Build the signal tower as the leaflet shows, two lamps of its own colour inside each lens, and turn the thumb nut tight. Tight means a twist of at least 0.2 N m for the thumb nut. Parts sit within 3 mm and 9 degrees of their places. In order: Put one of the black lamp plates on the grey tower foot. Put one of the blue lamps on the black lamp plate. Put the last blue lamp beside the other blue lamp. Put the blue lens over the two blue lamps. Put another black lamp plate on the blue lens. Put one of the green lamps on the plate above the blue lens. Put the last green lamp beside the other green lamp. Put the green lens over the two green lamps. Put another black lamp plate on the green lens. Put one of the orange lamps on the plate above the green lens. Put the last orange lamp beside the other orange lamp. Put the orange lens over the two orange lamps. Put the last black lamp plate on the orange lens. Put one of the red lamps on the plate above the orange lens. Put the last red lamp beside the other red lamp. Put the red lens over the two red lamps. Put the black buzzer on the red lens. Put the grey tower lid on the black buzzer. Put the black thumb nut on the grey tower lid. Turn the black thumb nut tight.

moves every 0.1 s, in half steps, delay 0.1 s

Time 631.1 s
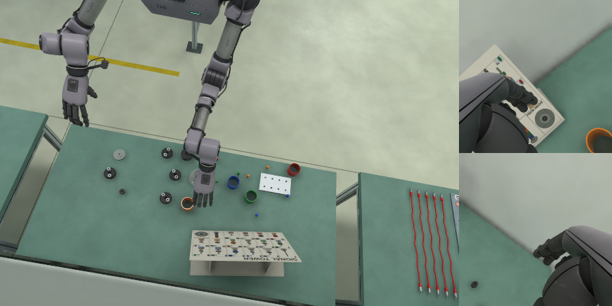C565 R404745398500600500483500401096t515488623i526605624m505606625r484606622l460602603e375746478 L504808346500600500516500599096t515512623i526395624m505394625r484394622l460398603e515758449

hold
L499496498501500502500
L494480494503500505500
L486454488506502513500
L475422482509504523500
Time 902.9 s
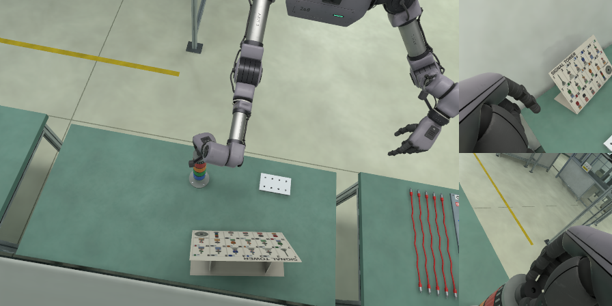C565 R502783378500600500464500593018t515529624i522563625m505563624r488543556l472540551e543718427 L671726365478597512539497592048t515497624i524410626m505457574r489460566l473462559e721725443

R502500499500476500500t500499500i500501500
R502500499500446500500i500501500m500501500
R502502499500414500500t499499500i500501500m500502500
R500502500500400500500t500498500i500502500m500503500
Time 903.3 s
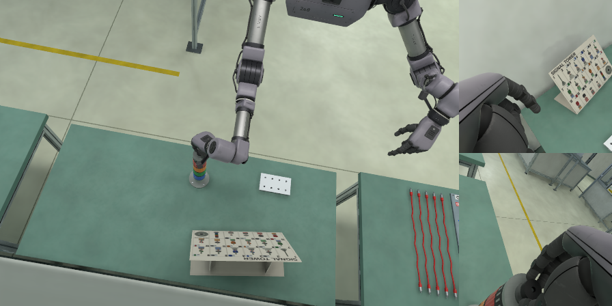C565 R502783378500600500431500572022t516528624i522566626m505565625r488543556l472540551e547730436 L671726365478597512539497592048t515497624i524410626m505457574r489460566l473462559e721725443

R500500500500394500500i500502500
R500500500498396501500m500500499
R501500502498396501500t500499500i500501500m500499500r500499502l500499502
R501500502498396501500m500501501r500498506l500499504
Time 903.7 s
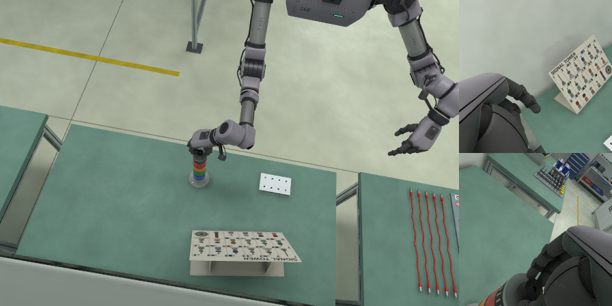C565 R503784378501600500400501503026t516526624i522568626m505566624r488542556l472540552e552744454 L671726365478597512539497592048t515497624i524410626m505457574r489460566l473462559e721725443

R500500500498394501500t499499500r500498508l501498505
R499500498498396501500l500499504
R499498498498394501500l500499503
R500498500497396499500r500500502l500500502
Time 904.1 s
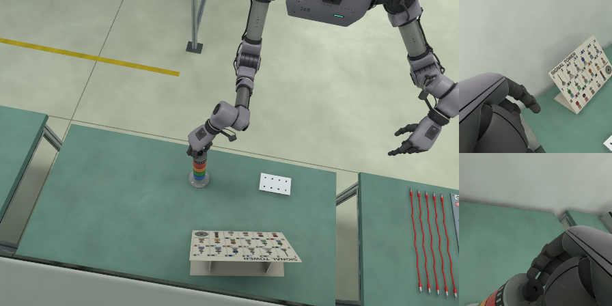C565 R503784378500600501421501439027t515526624i522568626m505568625r489540564l473538557e549750466 L671726365478597512539497592048t515497624i524410626m505457574r489460566l473462559e721725443

R500498500497396499500l500500502
R498498501497394499500r500500502
R498498501498396497500
R498500501498396497500
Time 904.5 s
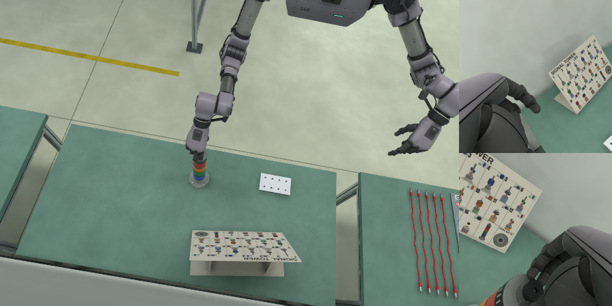C565 R503784378499600501495501400027t515526624i522568626m505568625r489540566l473538559e529749477 L671726365478597512539497592048t515497624i524410626m505457574r489460566l473462559e721725443

R499498498499394498500
R499498498499394498500
R497496499498394497500
R496496500501398497500
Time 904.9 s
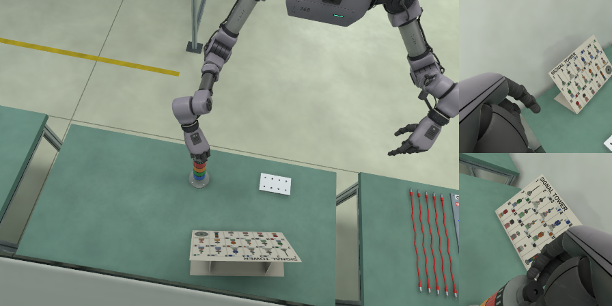C565 R503784378499600500559501419027t515526624i522568626m505568625r489540566l473538559e518743472 L671726365478597512539497592048t515497624i524410626m505457574r489460566l473462559e721725443

R497496499501398497500
R501498497501394497500
R499498498502398499500
R502496499502414499500
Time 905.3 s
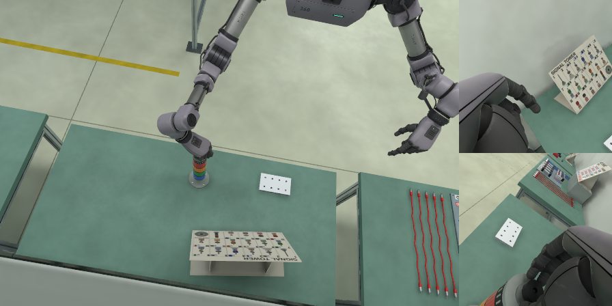C565 R502784378500600499600500492027t515525624i522568626m505568625r489540566l473538559e517728446 L671726365478597512539497592048t515497624i524410626m505457574r489460566l473462559e721725443

R502496499502430499500
R500498500501438502500
R500496500501454502500
R501496502503478501500
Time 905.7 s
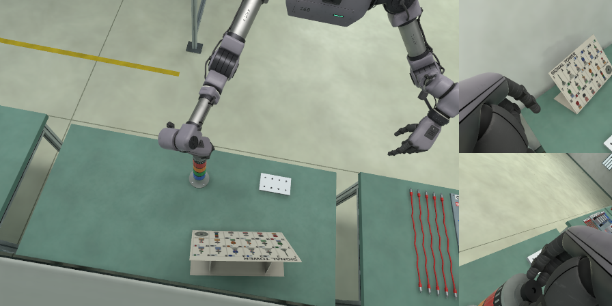C565 R502784378500600499593500536027t515525624i522568626m505568625r489540566l473538559e522713430 L671726365478597512539497592048t515497624i524410626m505457574r489460566l473462559e721725443

hold
hold
R500500500500502500500i500499500
R500500500500504500500t500504500i500495500m500496500
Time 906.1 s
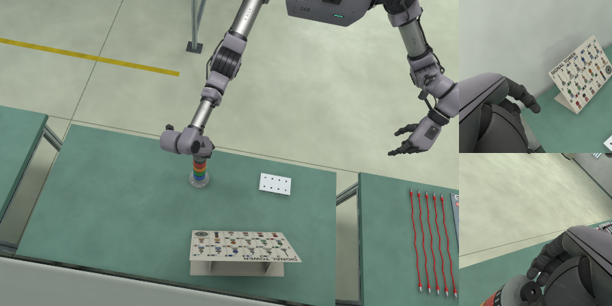C565 R503784378500600500592500538027t515525624i522568626m505568625r489540566l473538559e522711429 L671726365478597512539497592048t515497624i524410626m505457574r489460566l473462559e721725443

R500500500500508500500t500505500i499494500m500495500
R500500500500514500500t500505500m500495500
R500500500500522500500t500504499i500499499m500499499
R500502500500546500500t501510497i500496498m500497498r500500497l500500498
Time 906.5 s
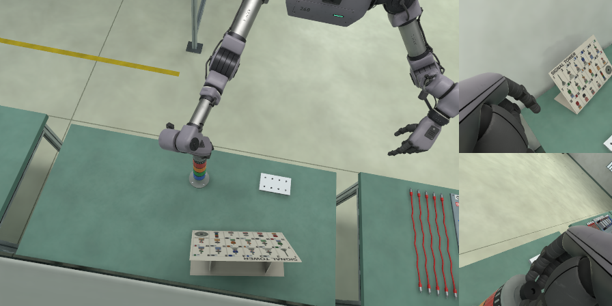C565 R502783378500600500596500529020t514528625i522563626m505563625r489540566l473538559e521716433 L671726365478597512539497592048t515497624i524410626m505457574r489460566l473462559e721725443

R500502500500572500500t502516495i499493497m500495497
R501502502499588498500t502517495i499491498m500494498r500500497l500500497
R503500501499600498500t504521493i499489497m500492497r500500497
R503500501499604498500t504521492i499488496l500500498
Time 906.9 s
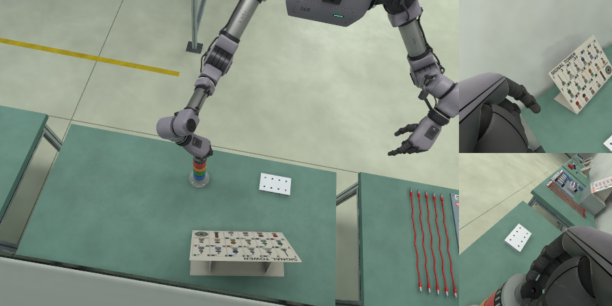C565 R502784378499600501597501477018t514530624i522563625m505562624r489540563l473538556e517729447 L671726365478597512539497592048t515497624i524410626m505457574r489460566l473462559e721725443

R503500501499604498500t504523493i499487496m500490497r500500497l500500498
R503500501499606498500t504521493i499488496m500491496r500500497l500500498
R503500501497606499500t505519494i499489497m500492497l500501498
R502502499497606499500t505517495i499491497m500493497r500501497l500501498
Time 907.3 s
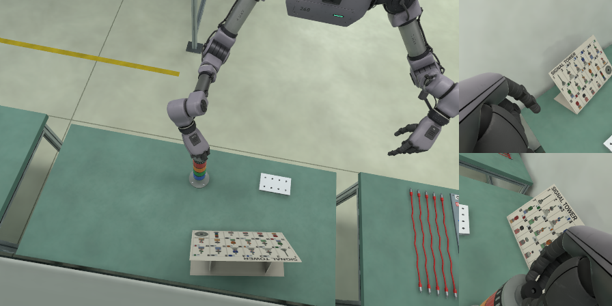C565 R503783378500600501546501411017t513530624i522562625m505562625r489541559l473538554e518743473 L671726365478597512539497592048t515497624i524410626m505457574r489460566l473462559e721725443

R502502499498606501500t505514496i499492498m500494498l500501498
R503502498500604500500t504512497i499493498m500495498
R503502498500602500500t503511497m500496498r500501499l500501499
R502502499501604502500t503510497l500501499
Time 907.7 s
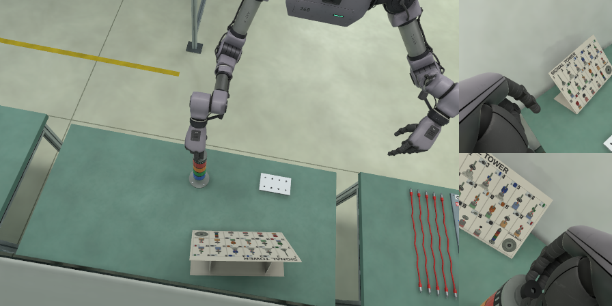C565 R502783378501600500471500404018t515530624i522563625m505562625r488542556l472539552e534750476 L671726365478597512539497592048t515497624i524410626m505457574r489460566l473462559e721725443

R503502501501606502500m500496499r500501499
R502502499501604502500
R503502498502606503500t503513497i499491497m500494498
R503502498504604502500t502513497
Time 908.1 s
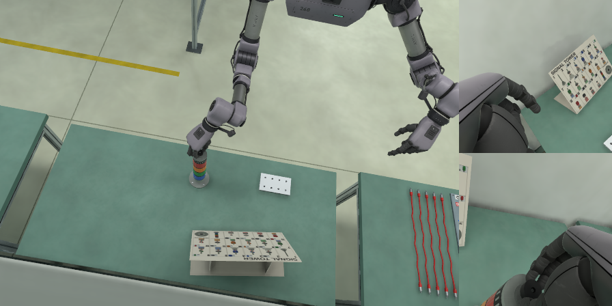C565 R502784378501600499417500445018t515530624i522563625m505562625r488543556l472540551e547751470 L671726365478597512539497592048t515497624i524410626m505457574r489460566l473462559e721725443

R502502499503602501500
R502502499503604501500
R502502499503606501500
R502500499503604501500
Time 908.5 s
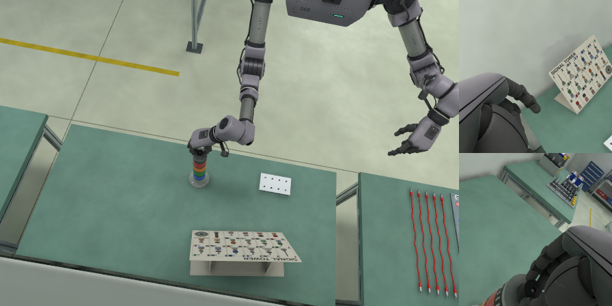C565 R502784378500600499404501528017t515530624i522563625m505562625r488543555l472540551e551741449 L671726365478597512539497592048t515497624i524410626m505457574r489460566l473462559e721725443

R502500499503604501500t502511497i499492498m500495498
R502500499502604499500
R500500500502604499500m500496498
R500500500502578499500
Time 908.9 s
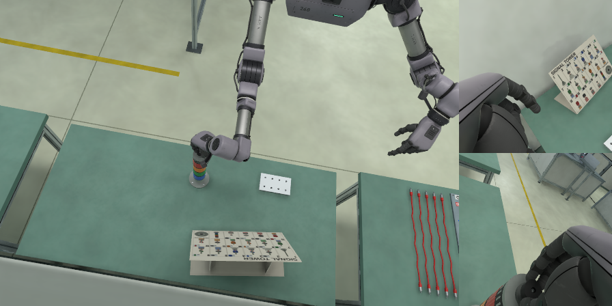C565 R502784378499600499450501587018t514530624i522563625m505562624r488543555l472540551e545724431 L671726366478597512539497592048t515497624i524410626m505457574r489460566l473462559e721725444

R503500501502536499500i499492498
R503500501
Rt503509498i499493498m500496499
hold
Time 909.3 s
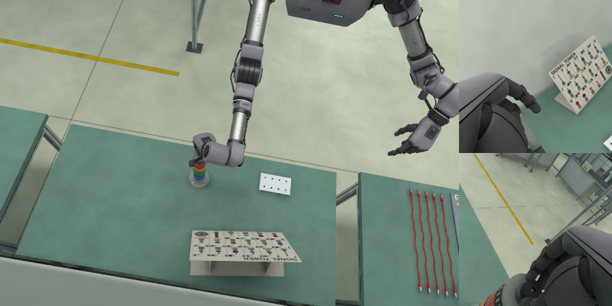C565 R502784378499600500465500594018t515530624i522563626m505562624r488543555l472540551e543719427 L671726365478597512539497592048t515497624i524410626m505457574r489460566l473462559e721725443

R500500500502498499500t501505499i500496499m500498499
R500500500502494499500t499500500i500501500m500500499
R500500500500488500500t499500500m500501500
R500500500500484500500t500499500i500501500m500501500
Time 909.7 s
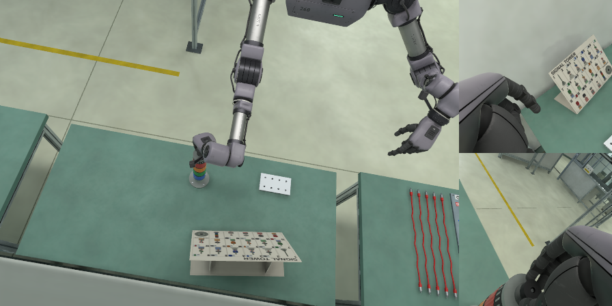C565 R502784378500600500460500592020t515529625i522565626m505563624r488543555l472540551e543720427 L671726365478597512539497592048t515497624i524410626m505457574r489460566l473462559e721725443

R500502500500460500500m500501500
R502502499500426500500t500499500i500502500m500502500
R503502501500404500500t500497500i500503500m500503500
R502502499498396501500m500503500
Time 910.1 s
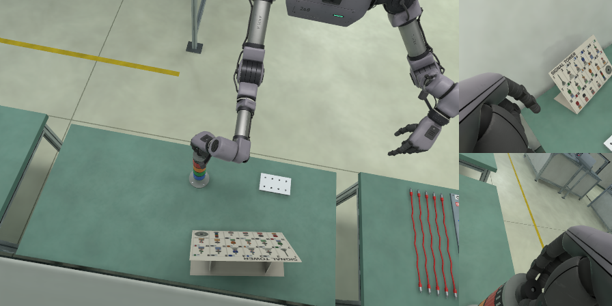C565 R502784378501600500423500564024t515527625i522567626m505566625r488543555l472540551e548732438 L671726365478597512539497592048t515497624i524410626m505457574r489460566l473462559e721725443

R500500500498394501500i500503500m500501500r500499502l500499502
R501500502498396501500r500499503l500499503
R501500502498394501500i500501500m500500501r500499505l500499504
R500500500498394501500i500499500r500499505l500499505
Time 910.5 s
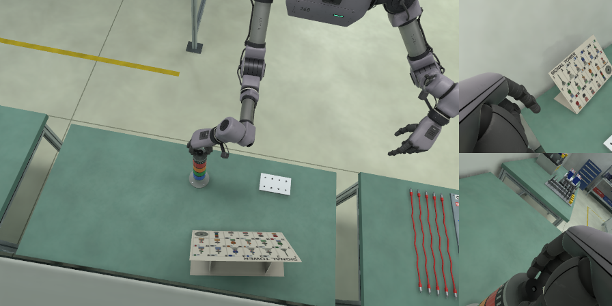C565 R503784378501600501400501491028t515525625i522569626m505567625r488542559l473539554e552746457 L671726365478597512539497592048t515497624i524410626m505457574r489460566l473462559e721725443

R498500501498396501500m500501501r500499506l500499504
R498498501498396501500m500501500l500499503
R498498501497394499500r500499503
R500498500497396499500l500500501
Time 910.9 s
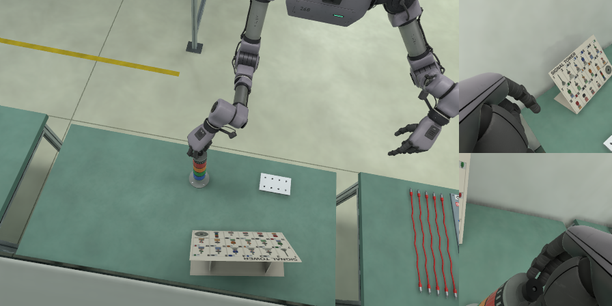C565 R503784378500600501434501425028t515525625i522568626m505568625r489540565l473538558e545751471 L671726365478597512539497592048t515497624i524410626m505457574r489460566l473462559e721725443

R500498500497394499500r500500501l500500501
R500500500499396498500r500500501
R498498501499394498500
R498498501498394497500
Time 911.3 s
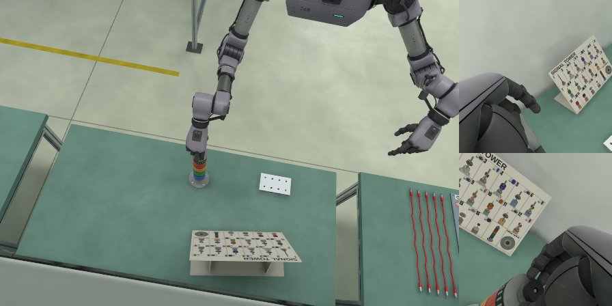C565 R503784378499600501506501400028t515525625i522568626m505568625r489540566l473538559e527748477 L671726365478597512539497592048t515497624i524410626m505457574r489460566l473462559e721725443

R500498500498396497500
R499498498499396498500
R497496499501394497500
R497496499501396497500
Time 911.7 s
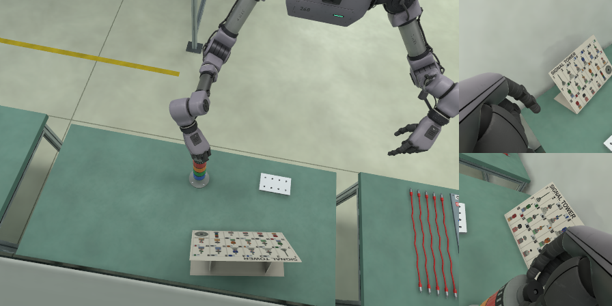C565 R503784378498600500567501426028t515525625i522568626m505568625r489540566l473538559e517742470 L671726365478597512539497592048t515497624i524410626m505457574r489460566l473462559e721725443

R497496499501394497500
R499498498501396497500
R501498497502406499500
R502496499502424499500
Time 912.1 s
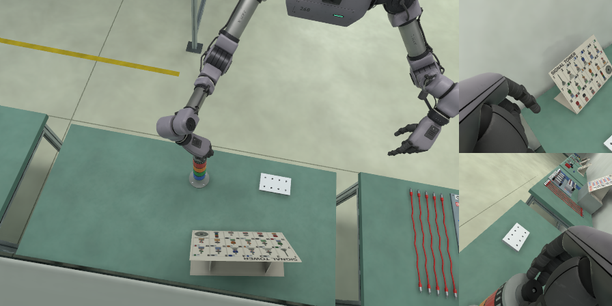C565 R502784378500600499600500500028t515525625i522568626m505568625r489540566l473538559e518726443 L671726365478597512539497592048t515497624i524410626m505457574r489460566l473462559e721725443

R501496502502434499500
R500498500501446502500
R503496501501468502500
hold
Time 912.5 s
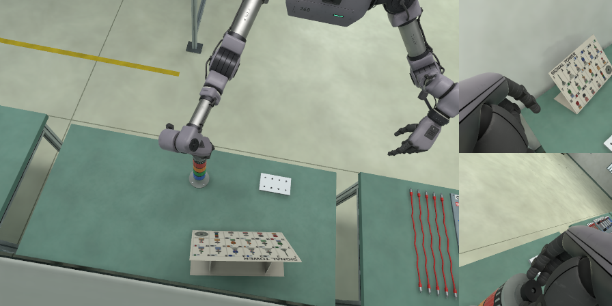C565 R503784378500600499593500537028t515525625i522568626m505568625r489540566l473538559e522712429 L671726365478597512539497592048t515497624i524410626m505457574r489460566l473462559e721725443

R499500503
hold
hold
R501500502500502500500t500503500i500496500m500498500
